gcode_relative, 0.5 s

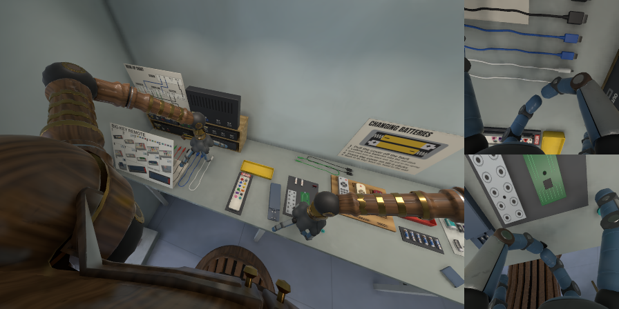R 399 -207 43, 0 1 -100, -87 -49 -1, 1, tips 0 -10 163, 121 0 174, 0 10 163, -121 0 174. L 594 382 79, -1 0 -100, 64 77 -1, 7, tips 0 13 163, 146 0 158, 0 -13 163, -146 0 158. Base. Head 20 52. Camera 107 26 840, 58 21 -79, 34 -94 0

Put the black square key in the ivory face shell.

T1 G91 G1 X15.3 Y81.8 Z15.1 A-0.4 B0.0 C-10.3 S0.0
T2 G91 G1 X0.1 Y0.2 Z-0.2 A0.0 B0.0 C0.0 S6.9
